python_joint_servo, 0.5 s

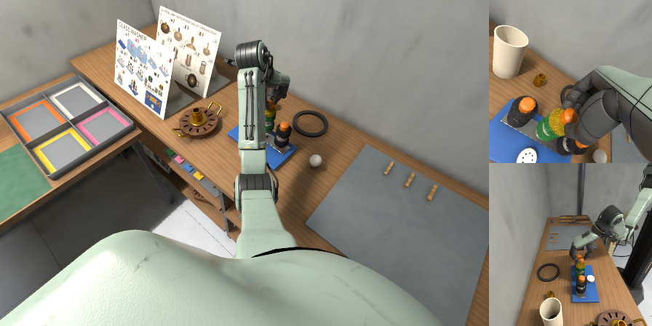R joints -43 43 90 -26 -103 33, 624 418 209, -1 0 -100, 100 -4 -1, 21, tips 10 36 147, 31 74 149, 9 79 149, -13 48 74. Torso joints 658. Base. Camera 84 50 767, 42 38 -83, 67 -74 0
arm.servo_j([-0.759, 0.743, 1.563, -0.447, -1.802, 0.578])
arm.gripper.move(0.021)
arm.move_thumb(0.010, 0.036, 0.147)
arm.move_index(0.031, 0.074, 0.149)
arm.move_middle(0.009, 0.079, 0.149)
arm.move_ring(-0.013, 0.048, 0.074)
torso.move(0.658)
base.move(0.000, 0.000, 0.000)

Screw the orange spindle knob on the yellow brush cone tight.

arm.servo_j([-0.823, 0.844, 1.355, -0.680, -1.937, 1.004])
arm.gripper.move(0.023)
arm.move_thumb(0.011, 0.036, 0.147)
arm.move_index(0.030, 0.075, 0.149)
arm.move_middle(0.008, 0.079, 0.150)
arm.move_ring(-0.013, 0.048, 0.075)
